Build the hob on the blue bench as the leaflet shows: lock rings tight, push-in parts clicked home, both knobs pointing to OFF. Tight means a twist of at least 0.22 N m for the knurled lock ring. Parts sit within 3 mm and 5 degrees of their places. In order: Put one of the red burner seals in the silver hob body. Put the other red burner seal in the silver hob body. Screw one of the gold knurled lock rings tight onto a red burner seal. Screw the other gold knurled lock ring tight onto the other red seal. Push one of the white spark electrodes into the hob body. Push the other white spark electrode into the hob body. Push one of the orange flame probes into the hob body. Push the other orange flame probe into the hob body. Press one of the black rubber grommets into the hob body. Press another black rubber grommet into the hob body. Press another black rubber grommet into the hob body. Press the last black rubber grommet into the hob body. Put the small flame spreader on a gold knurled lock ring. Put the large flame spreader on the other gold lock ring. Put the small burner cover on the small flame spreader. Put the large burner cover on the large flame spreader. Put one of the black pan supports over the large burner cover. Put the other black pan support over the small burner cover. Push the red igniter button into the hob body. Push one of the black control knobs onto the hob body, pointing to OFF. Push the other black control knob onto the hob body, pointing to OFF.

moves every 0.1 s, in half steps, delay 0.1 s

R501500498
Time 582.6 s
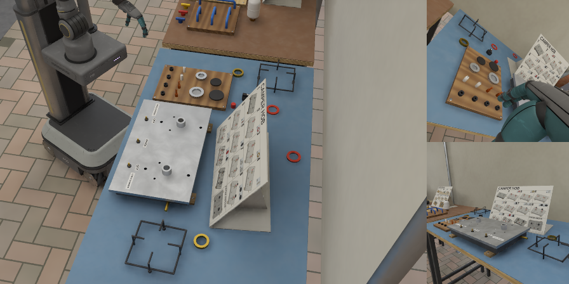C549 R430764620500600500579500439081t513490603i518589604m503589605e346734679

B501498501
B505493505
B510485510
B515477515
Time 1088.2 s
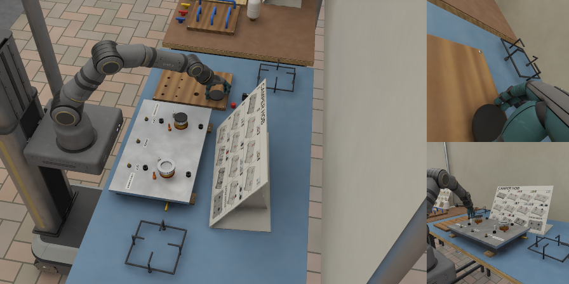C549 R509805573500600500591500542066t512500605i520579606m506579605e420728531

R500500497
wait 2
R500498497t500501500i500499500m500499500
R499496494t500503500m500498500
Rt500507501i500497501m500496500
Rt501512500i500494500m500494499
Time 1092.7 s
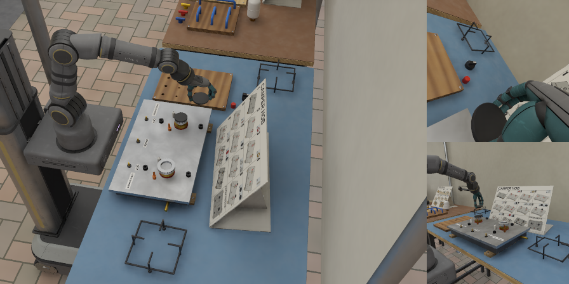C549 R492775532500600500598500518053t513507605i520573606m506573605e389714525

R458500393499518502500
R458498390499518502500
R456496389500520500500
R456496389500520500500
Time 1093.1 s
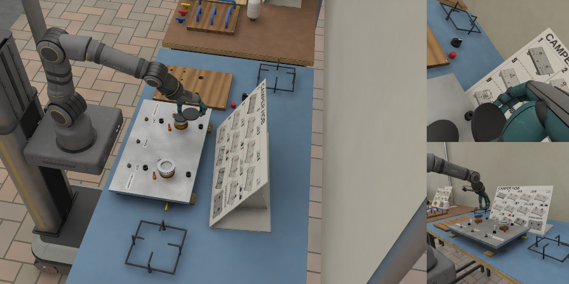C549 R484775512499600500600501506053t513507605i520573606m506573605e383714526

R457496392500520500500
R457496395499518502500
R457496395499518502500
R458504396499518502500
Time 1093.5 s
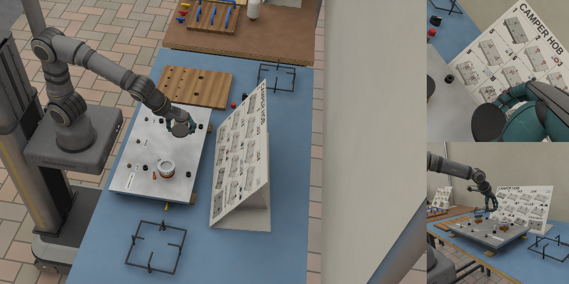C549 R475774493499600500600501494053t513507605i520573606m505573605e380713526

R461512396500518500500
R463524403500516500500
R466532415500512500500
R477536443499508502500
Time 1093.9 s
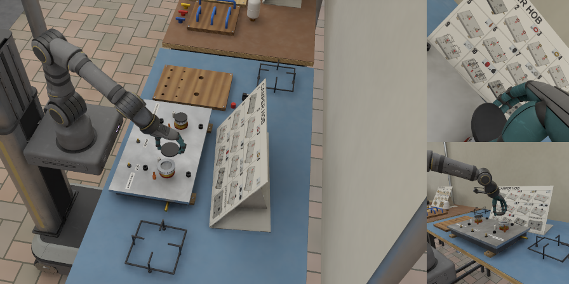C549 R467779473500600501599501484053t513507604i520573606m505573605e382714523

R490534471
R499522492t499512500i500496500
hold
hold
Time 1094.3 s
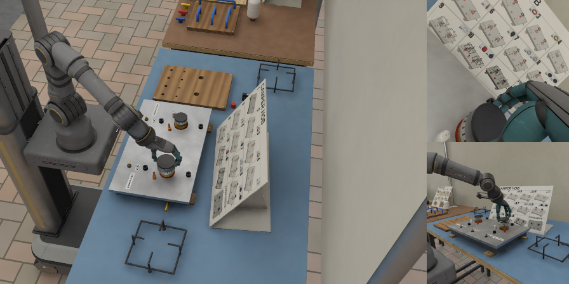C549 R467783471499600500598501483053t512507605i520573606m506573605e384714522

hold
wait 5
R502502501
R502504501501500498500
R502508501500500497500
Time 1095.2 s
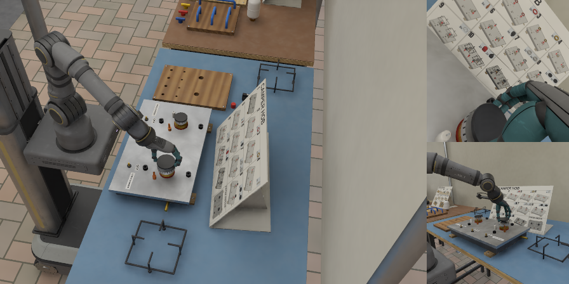C549 R467783472499600500598501483053t512507605i520573606m506573605e384714522

R501508498
R501508498
hold
R501504498
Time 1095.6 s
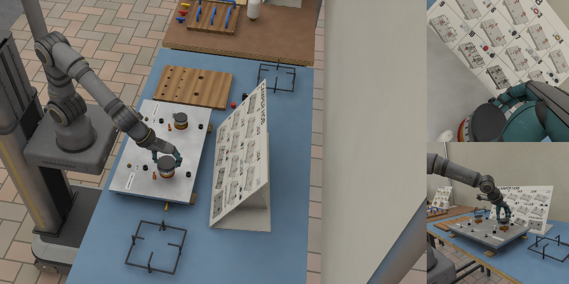C549 R467785471500600500598500483053t512507605i520573606m506573605e384714521

R500504500t501512499
R500506500
hold
R501504498
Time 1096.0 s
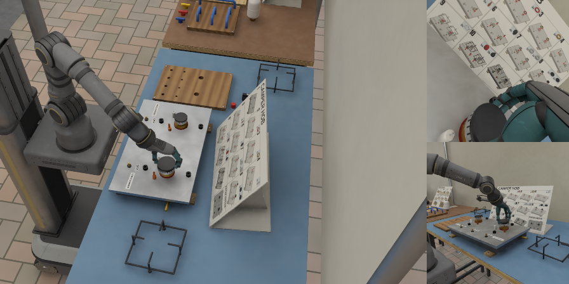C549 R467785472500600500598500482053t513507605i520573606m506573605e384714521

R501506498
hold
R500504500
R500500500
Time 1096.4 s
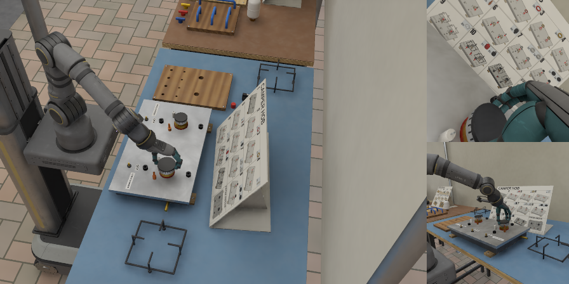C549 R467786471500600500598500482053t513507605i520573606m506573605e384714521

hold
hold
R501500498
R501502498
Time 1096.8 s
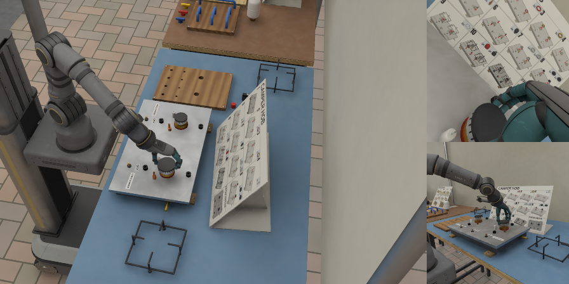C549 R467786471500600500598500482053t513507605i520573606m506573605e384714521

R500504500
R500504500
R500506500
hold
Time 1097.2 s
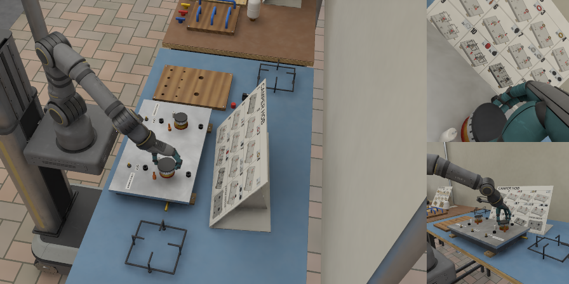C549 R467787471500600500598500483053t513507605i520573606m506573605e384714521

hold
R501502498
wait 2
R500502500
R500500500t501509500i500497500m500494499
Rt500503500i500499500m500498500
Rt500499500i500501500m500501500
Rt500499500i500501500m500501500
Rt500498500i500502500m500502500
Rt500498500i500503500m500502500
Rt500494500i500506500m500506500
Rt500494500
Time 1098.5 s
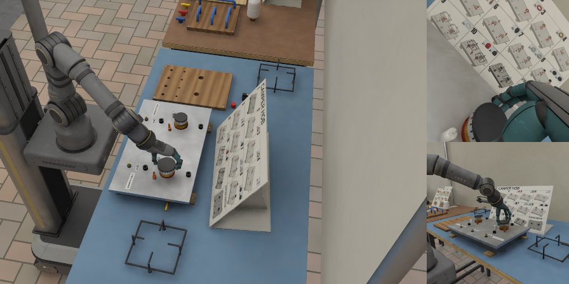C549 R467787472500600500598500482059t513504605i520576606m506576605e384714521

hold
hold
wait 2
R501488498
R501472498t500499500i500501500
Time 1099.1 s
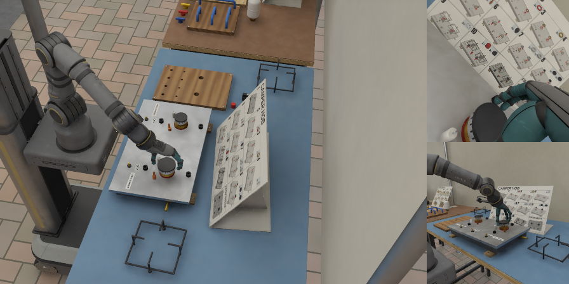C549 R467787472500600500598500482069t513498605i520580606m506581605e384714521

R501446498
R501428496t500499500i500501500m500501500
R500428487500508500500
R499442479498516499500t500499500i500501500m500502500
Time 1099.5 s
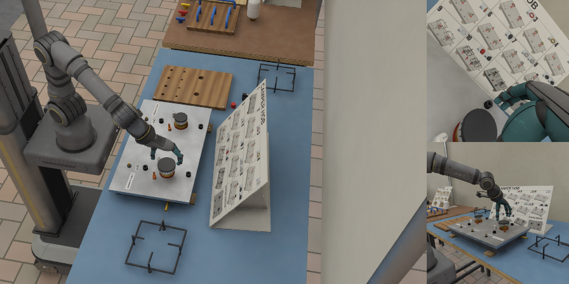C549 R467777471500600500598500482071t513497605i520581606m506581605e382714523

R500468469498526499500
R500486462498534499500t500498500i500501500
R500498456498538499500t500499500m500501500
R500500456497540497500t500499500i499501500m500501500
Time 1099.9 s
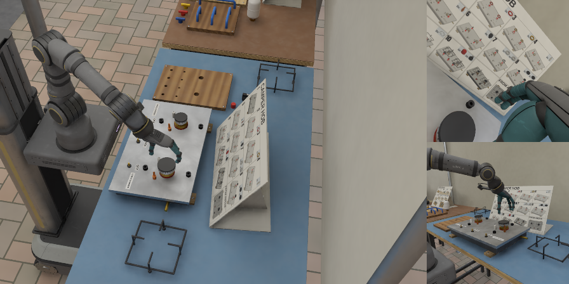C549 R467771465501600499594499465074t513496605i521583606m506583605e382714523

R500500456497540497500m500501500
R503500456497540497500t500499500i500502500m500502500
R501500454498540499500t500499500
R501502454498538499500t500498500
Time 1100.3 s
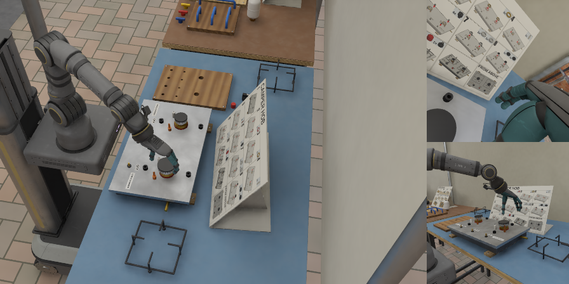C549 R467771457502600497582497443077t512495605i520585606m506584605e384714521

R500500456497538497500
R501500454497540497500i500501500m500501500
R500502456497540497500
R500504456497540500500t500499500m500502500
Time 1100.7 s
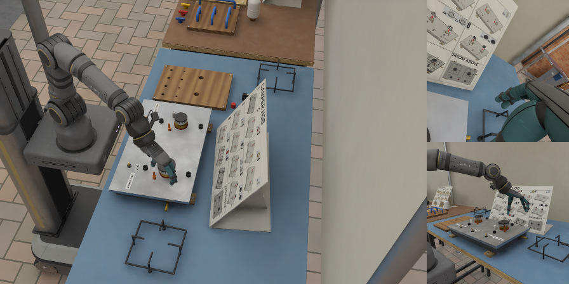C549 R467771449502600496565495425080t512493604i520586605m506585605e388714519

R500502456496540499500
R501500454497540497500t500499500i500501500m500502500
R500500453497540497500
R498502455498540499500t500499500i500502500
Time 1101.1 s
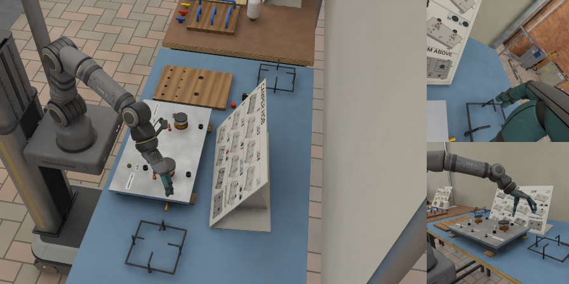C549 R467772441502600494544493411081t512492604i520586605m506587605e393716515

R497504456498540499500
R499504458497540497500t500498500i500501500m500501500
R500502456497538497500
R500502456496538499500i500502499m500502500
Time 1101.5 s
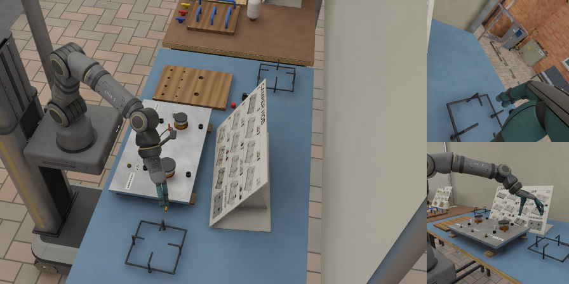C549 R466772433501600492520492402081t512491604i520587605m506588605e399718511

R500502456497538500500t500499500
R500508459498540499500
R500524469498538499500i500501500
R501540480498536499500
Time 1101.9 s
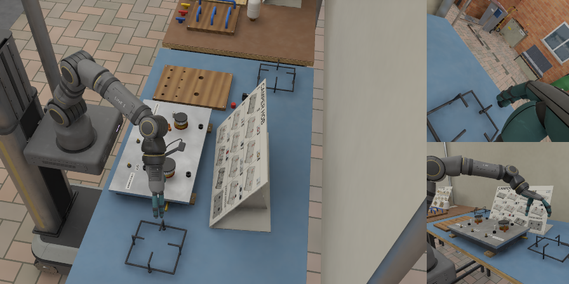C549 R466773425500600491495491401081t512490603i520588604m506589605e407723507

R502544491497528500500
R500536497499520502500
R500522500
hold
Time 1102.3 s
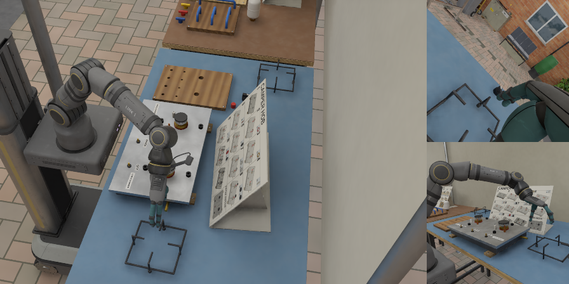C549 R466780423498599490479490403081t512490603i520589604m506589605e412726505

hold
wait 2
Ri499500500m499494500
Ri496500500m498475496
Ri494500500m499455479
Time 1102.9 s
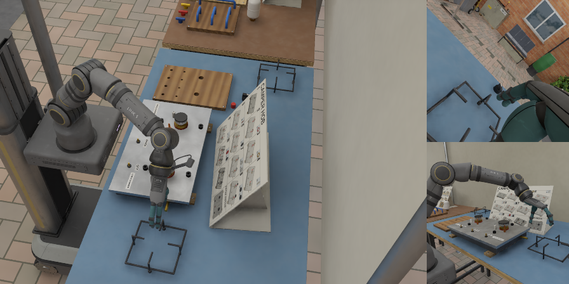C549 R466781423498599490478490403081t512490603i519589604m505580605e412726505

Ri494500500m500456465
Rm500474463
Rm500491480
Rm501498493
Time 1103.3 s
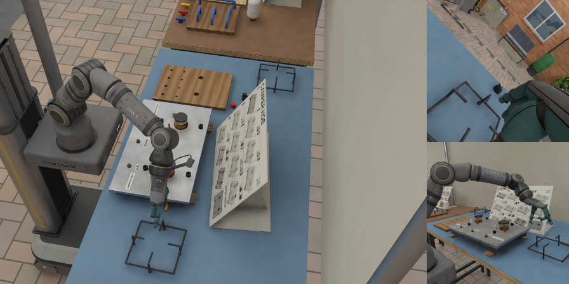C549 R466781423498599490478490403060t512490603i513587604m505537567e412726505

Rt500499500m500499496
Rt500502500i499499500
R501506498t501504501i500496501m500500497
R501514498t501503501i500498500
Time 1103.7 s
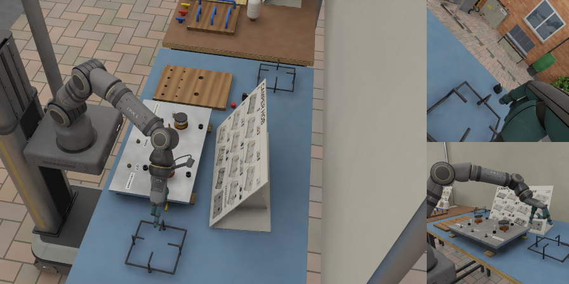C549 R466781423498599490478490403058t512490603i513585605m505536563e412726505

R501528498t500505501i500497500
R500540500t500506500i500496499
R500552497t500511500i500493499
R500556497t500510500
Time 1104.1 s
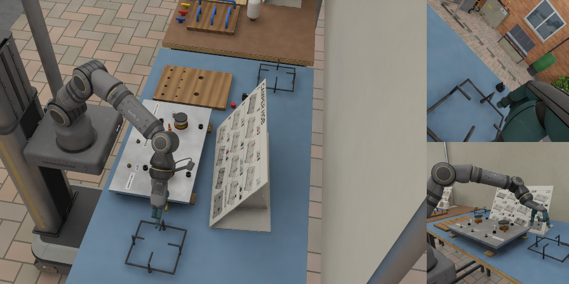C549 R466787423498600490478490403047t513498605i513577607m505537562e413727505

R500554497t500503500i500502499
R501548498t500508500i500496500m500500498
R501538498t500499500i499500500m501500500
R503526500t500503500i500494500m500500499
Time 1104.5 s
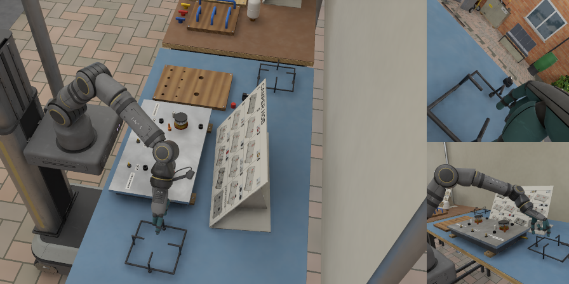C549 R466796423498600490478490403036t513506605i513573606m505537562e415729504

R500512500t500499500i500499500m500500501
Rt500503500i501497500
Rt499500500i500502500
hold
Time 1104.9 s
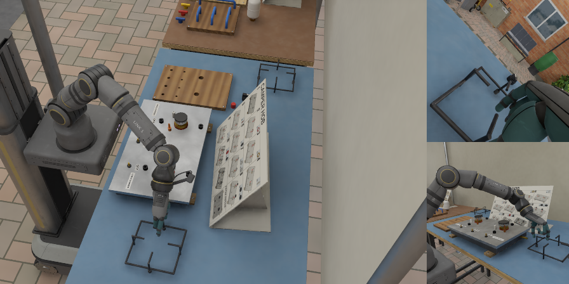C549 R466799423498599490478490403034t513507605i513571606m505537562e416729504

Rt500499500
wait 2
R499500502t500504500i500496500
Rt500503500
Rt500501500i500499500
Rt500503500i500496500
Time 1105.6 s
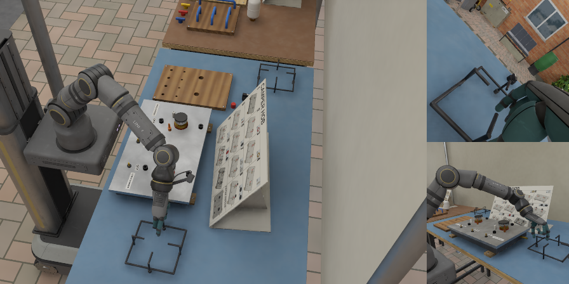C549 R466799423498600490478490403032t513509605i513570606m505537562e416729504

Rt500503500i500496500
Rt500504500
Rt500504500i500495500
Rt500504500i500495500
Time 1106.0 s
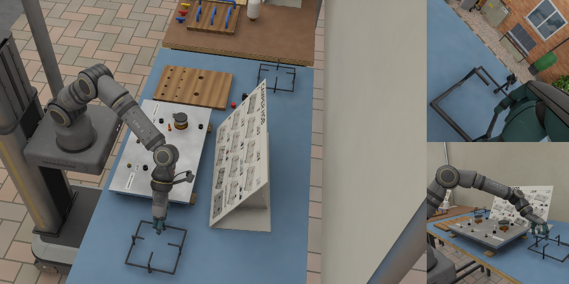C549 R466799423498600490478490403026t513513605i513565606m505537562e416729504

Rt500504500i500494500
Rt500500499i500498500
Rt500507499i501492499m500500499
Rt500513498i501487497m500500497
Rt501517497i502483496
Rm500500497
Rt501518496i502482495m500500497
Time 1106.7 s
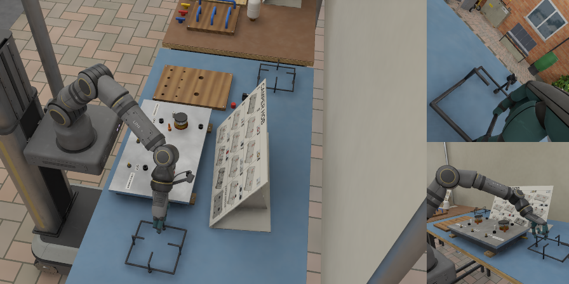C549 R466799423498600490478490403021t513515604i513561605m505537559e416729504

hold
Rm500500497
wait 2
R500498500m500500498
R500496500
R500492500
R500490500m500501498
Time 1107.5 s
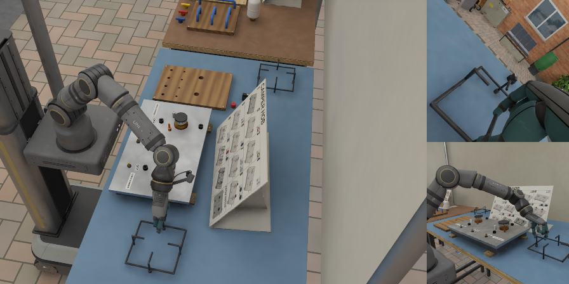C549 R466799423498600490478490403021t513515604i512561605m505537554e416729504

R500488500
R500488500
R500488500
R498486499
